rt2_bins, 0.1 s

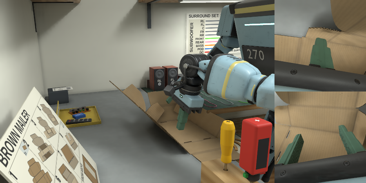R 406 -133 930, 74 35 -57, 43 -90 0, 71. L 484 81 916, 14 -17 -98, 7 -98 18, 0. Base. Camera 819 807 1230, -25 -94 -24, -96 26 -3

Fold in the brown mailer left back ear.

0 129 130 125 123 140 125 70 134 132 126 127 128 128 254 128 128 128
